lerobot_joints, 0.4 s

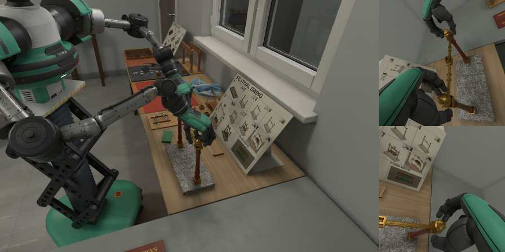R joints 52 28 -52 88 30 -75 41, 590 -107 224, -1 -1 -100, 100 7 -1, 33, tips 15 23 124, 24 71 126, 6 71 125, -10 39 64, -22 40 57. L joints 76 50 -88 109 59 -50 30, 489 88 224, -1 1 -100, -80 59 1, 33, tips 15 -23 124, 24 -71 125, 6 -71 126, -10 -41 64, -22 -40 57. Torso joints 335. Base. Camera 643 -688 697, -12 81 -58, 99 15 1
{"right_j1.pos": 52.3, "right_j2.pos": 27.6, "right_j3.pos": -51.6, "right_j4.pos": 88.3, "right_j5.pos": 29.7, "right_j6.pos": -75.1, "right_j7.pos": 40.6, "right_grip.pos": 34, "right_thumb_x.pos": 15.5, "right_thumb_y.pos": 22.9, "right_thumb_z.pos": 124.3, "right_index_x.pos": 24.0, "right_index_y.pos": 70.9, "right_index_z.pos": 125.5, "right_middle_x.pos": 6.5, "right_middle_y.pos": 70.7, "right_middle_z.pos": 125.2, "right_ring_x.pos": -9.7, "right_ring_y.pos": 39.3, "right_ring_z.pos": 64.0, "right_little_x.pos": -21.8, "right_little_y.pos": 39.8, "right_little_z.pos": 56.6, "left_j1.pos": 76.1, "left_j2.pos": 50.0, "left_j3.pos": -88.1, "left_j4.pos": 108.7, "left_j5.pos": 58.9, "left_j6.pos": -50.4, "left_j7.pos": 30.2, "left_grip.pos": 34, "left_thumb_x.pos": 15.0, "left_thumb_y.pos": -22.9, "left_thumb_z.pos": 124.3, "left_index_x.pos": 23.9, "left_index_y.pos": -70.9, "left_index_z.pos": 125.3, "left_middle_x.pos": 6.3, "left_middle_y.pos": -71.0, "left_middle_z.pos": 125.5, "left_ring_x.pos": -9.8, "left_ring_y.pos": -40.8, "left_ring_z.pos": 63.9, "left_little_x.pos": -21.7, "left_little_y.pos": -39.8, "left_little_z.pos": 56.6, "t1.pos": 334.6, "forward.pos": 0.0, "left.pos": 0.0, "turn_left.pos": 0.0}

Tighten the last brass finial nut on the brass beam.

{"right_j1.pos": 56.5, "right_j2.pos": 30.7, "right_j3.pos": -50.8, "right_j4.pos": 76.9, "right_j5.pos": 66.0, "right_j6.pos": -63.7, "right_j7.pos": -17.2, "right_grip.pos": 35, "right_thumb_x.pos": 15.6, "right_thumb_y.pos": 22.7, "right_thumb_z.pos": 124.3, "right_index_x.pos": 24.0, "right_index_y.pos": 71.0, "right_index_z.pos": 125.5, "right_middle_x.pos": 6.5, "right_middle_y.pos": 70.3, "right_middle_z.pos": 125.2, "right_ring_x.pos": -9.7, "right_ring_y.pos": 40.2, "right_ring_z.pos": 65.7, "right_little_x.pos": -21.8, "right_little_y.pos": 39.8, "right_little_z.pos": 58.8, "left_j1.pos": 71.6, "left_j2.pos": 39.9, "left_j3.pos": -84.8, "left_j4.pos": 110.8, "left_j5.pos": 35.8, "left_j6.pos": -81.7, "left_j7.pos": 82.5, "left_grip.pos": 34, "left_thumb_x.pos": 15.1, "left_thumb_y.pos": -22.8, "left_thumb_z.pos": 124.3, "left_index_x.pos": 23.9, "left_index_y.pos": -71.2, "left_index_z.pos": 125.3, "left_middle_x.pos": 6.3, "left_middle_y.pos": -71.1, "left_middle_z.pos": 125.5, "left_ring_x.pos": -9.9, "left_ring_y.pos": -40.5, "left_ring_z.pos": 65.4, "left_little_x.pos": -21.8, "left_little_y.pos": -39.8, "left_little_z.pos": 58.5, "t1.pos": 335.1, "forward.pos": 0.1, "left.pos": -0.1, "turn_left.pos": 0.0}
